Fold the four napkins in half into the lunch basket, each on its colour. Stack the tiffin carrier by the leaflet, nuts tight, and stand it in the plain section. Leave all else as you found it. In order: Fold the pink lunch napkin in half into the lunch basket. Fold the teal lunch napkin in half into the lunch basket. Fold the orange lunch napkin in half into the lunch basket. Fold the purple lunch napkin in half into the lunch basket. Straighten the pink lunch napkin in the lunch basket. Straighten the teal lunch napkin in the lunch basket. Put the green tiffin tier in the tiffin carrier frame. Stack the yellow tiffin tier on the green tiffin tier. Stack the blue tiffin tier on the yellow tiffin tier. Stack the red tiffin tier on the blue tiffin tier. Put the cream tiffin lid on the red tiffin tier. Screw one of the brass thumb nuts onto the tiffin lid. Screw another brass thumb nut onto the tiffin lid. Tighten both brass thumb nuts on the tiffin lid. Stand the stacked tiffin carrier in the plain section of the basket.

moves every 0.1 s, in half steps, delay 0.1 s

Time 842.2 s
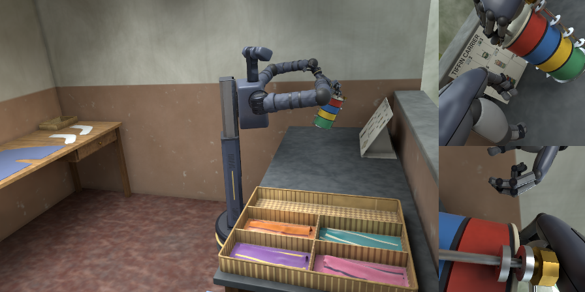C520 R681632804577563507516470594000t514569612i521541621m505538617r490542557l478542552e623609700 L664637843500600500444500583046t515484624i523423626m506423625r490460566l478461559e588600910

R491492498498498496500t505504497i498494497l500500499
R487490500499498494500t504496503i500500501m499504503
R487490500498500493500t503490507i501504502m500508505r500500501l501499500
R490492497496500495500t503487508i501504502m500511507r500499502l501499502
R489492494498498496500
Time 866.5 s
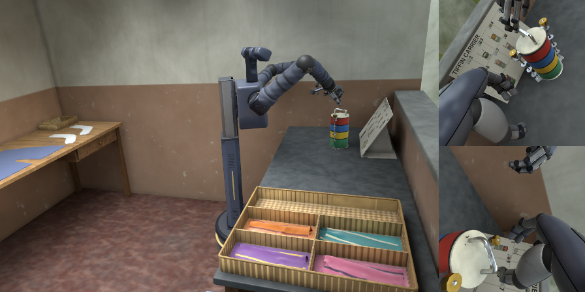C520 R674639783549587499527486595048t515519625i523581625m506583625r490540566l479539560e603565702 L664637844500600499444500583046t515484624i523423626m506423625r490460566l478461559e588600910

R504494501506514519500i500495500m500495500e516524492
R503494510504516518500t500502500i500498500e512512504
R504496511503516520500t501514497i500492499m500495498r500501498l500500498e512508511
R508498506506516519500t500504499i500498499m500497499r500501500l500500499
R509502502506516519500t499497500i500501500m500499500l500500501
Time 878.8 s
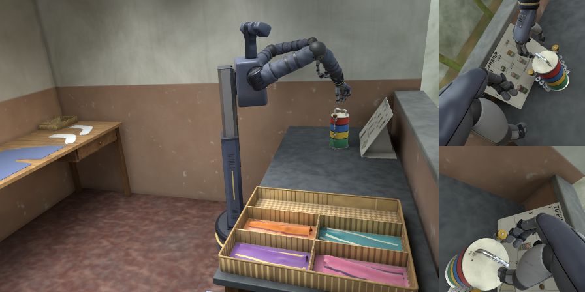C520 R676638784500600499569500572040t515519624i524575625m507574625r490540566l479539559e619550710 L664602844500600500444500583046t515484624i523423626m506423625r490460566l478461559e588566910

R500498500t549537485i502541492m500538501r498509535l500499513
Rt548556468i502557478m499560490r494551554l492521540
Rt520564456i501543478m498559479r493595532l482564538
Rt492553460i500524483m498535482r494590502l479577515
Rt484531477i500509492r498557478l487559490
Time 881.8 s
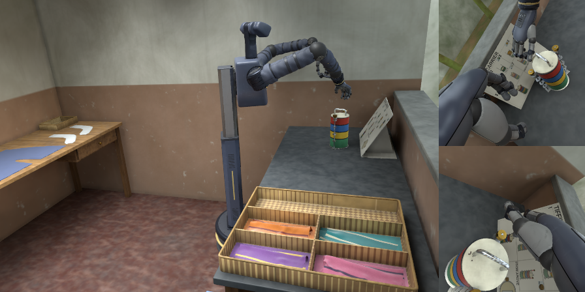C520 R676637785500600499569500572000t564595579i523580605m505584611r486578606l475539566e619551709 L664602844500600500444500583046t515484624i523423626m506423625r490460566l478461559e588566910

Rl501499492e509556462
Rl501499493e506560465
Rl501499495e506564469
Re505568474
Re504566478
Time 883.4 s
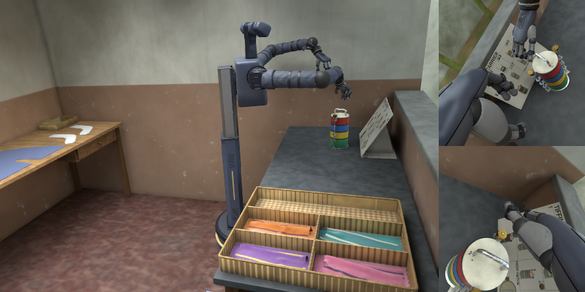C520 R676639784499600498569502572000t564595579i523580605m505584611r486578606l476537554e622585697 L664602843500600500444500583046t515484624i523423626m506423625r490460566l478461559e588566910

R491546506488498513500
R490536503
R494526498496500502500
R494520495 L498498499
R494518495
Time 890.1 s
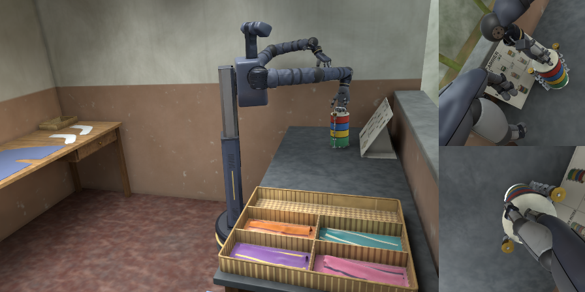C520 R665643776441551438535586538000t564595579i523584605m505584611r486582606l476537554e626587747 L665602844499600500444500583046t515484624i523423626m506423625r490460566l478461559e588566910

hold
hold
hold
hold
hold
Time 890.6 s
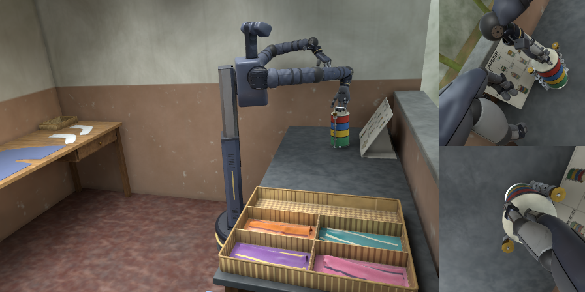C520 R666643776441551438535586538000t564595579i523584605m505584611r486582606l476537554e626587747 L665602844499600500444500583046t515484624i523423626m506423625r490460566l478461559e588566910

hold
hold
hold
hold
hold
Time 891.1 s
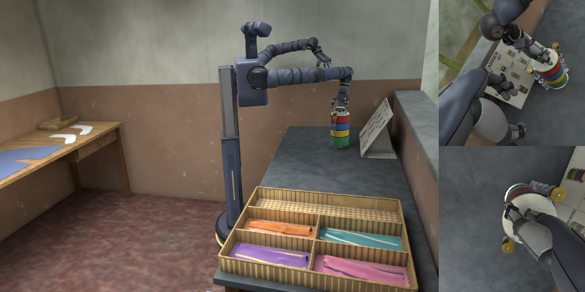C520 R665643776441551438535586538000t564595579i523584605m505584611r486582606l476537554e626587747 L665602844499600500444500583046t515484624i523423626m506423625r490460566l478461559e588566910

hold
hold
hold
hold
hold
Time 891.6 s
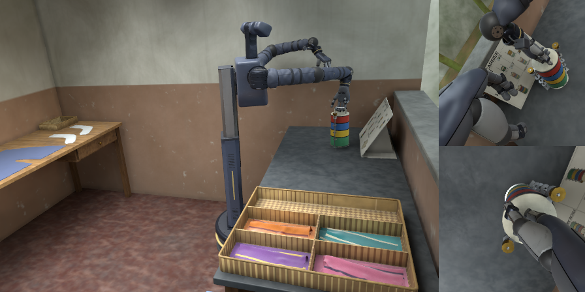C520 R665643776441551438535586538000t564595579i523584605m505584611r486582606l476537554e626587747 L665602844499600500444500583046t515484624i523423626m506423625r490460566l478461559e588566910

hold
hold
R502482504e504488485 L494490501e500492500
R502468504e504474485 L494476501e500478500
R500454503e504458485 L494462498e500466500
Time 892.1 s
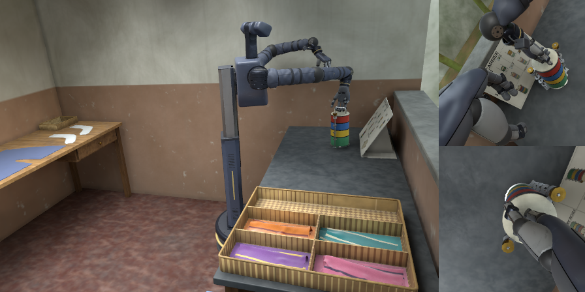C520 R666642776441551438535586538000t564595579i523584605m505584611r486582606l476537554e626587747 L665602844499600500444500583046t515484624i523423626m506423625r490460566l478461559e588565910

R500442503e505448484 L494450498e501458498
R499442504e505450484 L493450500e501460498
R500450503e505454484 L493458500e500464500
R500456503e503456482 L494462501e500464500
R502456504e505456484 L496462499e500464500
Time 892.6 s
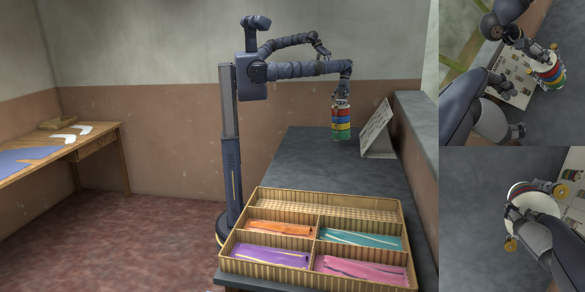C520 R665631776441551437535586538000t564595579i523584606m505584611r486582606l477537554e626577747 L664590844500600500444500583046t515484624i523423626m506423625r490460566l478461559e588555909

R500456503e504458485 L496464499e500466500
R500454503e505456484 L493462500e500466500
R500458503e503458482 L493464500e499468502
R500454503e505456484 L493462500e500466500
R500458503e503458482 L496464499e500466500
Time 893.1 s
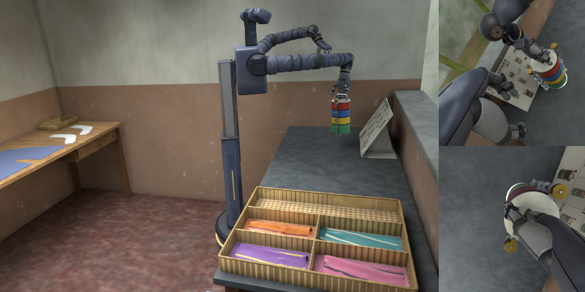C520 R665622776441551437534586538000t564595579i523583606m505584611r486581606l477537554e626567747 L665581844500600500444500583046t515484624i523423626m506423625r490460566l478461559e588546909

R500458503e505458484 L496464499e500466500
R500460503e504460485 L493464500e500466500
R500458503e504460485 L493466500e499466502
R500466503e502462487 L493474500e499468502
hold
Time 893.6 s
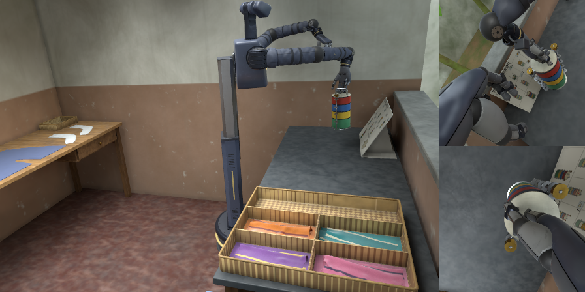C520 R666613776441551437534586538000t564595579i523583606m505584611r486582606l477537554e626558747 L665572844499600500444500583046t515484624i523423626m506423625r490460566l478461559e588537909

hold
hold
hold
hold
hold
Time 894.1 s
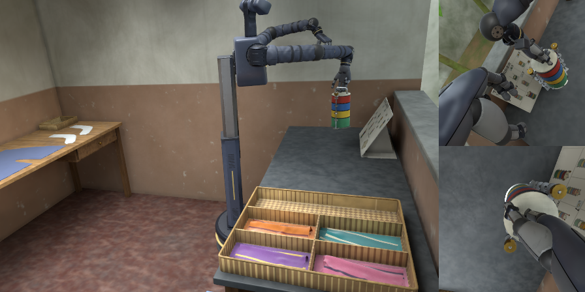C520 R666612776441551437534586538000t564595579i523583605m505584611r486581606l477537554e626556747 L665571844499600500444500583046t515484624i523423626m506423625r490460566l478461559e588535910

hold
hold
hold
hold
hold
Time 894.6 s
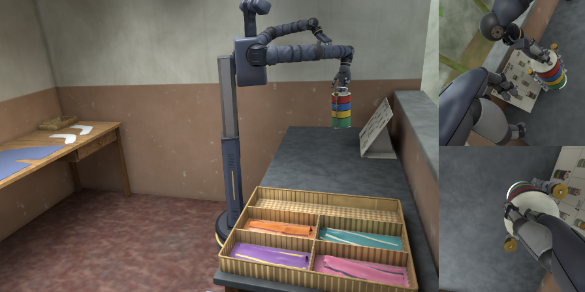C520 R666612776441551437534586538000t564595579i523583605m505584611r486581606l477537554e626556747 L665571844499600500444500583046t515484624i523423626m506423625r490460566l478461559e588535910

hold
hold
hold
hold
hold
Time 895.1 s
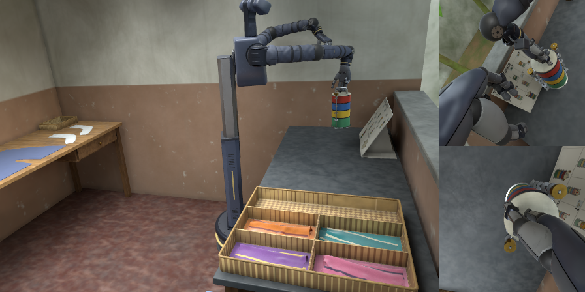C520 R665612776441551437534586538000t564595579i523583605m505584611r486581606l477537554e626556747 L665571844499600500444500583046t515484624i523423626m506423625r490460566l478461559e588535910

hold
hold
hold
hold
R500490500
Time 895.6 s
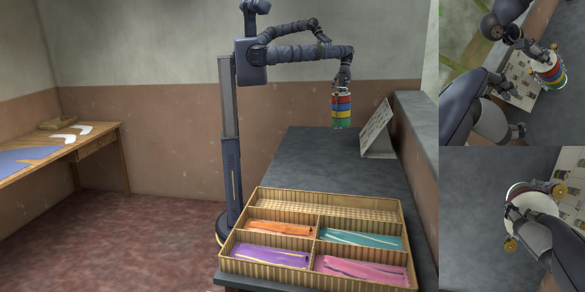C520 R666612776441551437534586538000t564595579i523583605m505584611r486581606l477537554e626556747 L665571844499600500444500583046t515484624i523423626m506423625r490460566l478461559e588535910

R498490496
R496490489506502492500
R493490482
R491490476505504494500
R488492469505504494500
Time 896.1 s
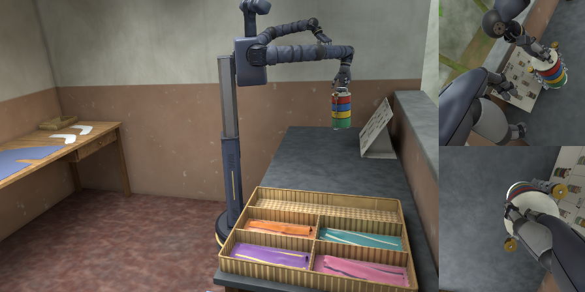C520 R665612774441551438535586538000t564595579i523583605m505584611r486581606l477537554e627556742 L665571844499600500444500583046t515484624i523423626m506423625r490460566l478461559e588535910

R486494462505506494500
R482492454505506494500
R480492447505506494500
R477492438504508491500
R475494431504510491500e491486403
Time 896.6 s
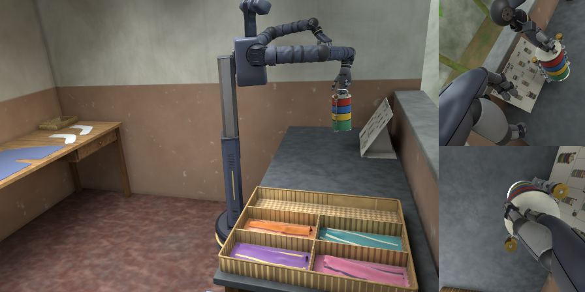C520 R661613762438551441536586536000t564595579i523583606m505584611r486582606l477537554e628556725 L665571844499600500444500583046t515484624i523423626m506423625r490460566l478461559e588535910

R469494424505510494500 Le500500500
R465496424505510494500
R465496421503512492500e472492401
R469492422503512492500e465484406
R466494422505512494500e462490411
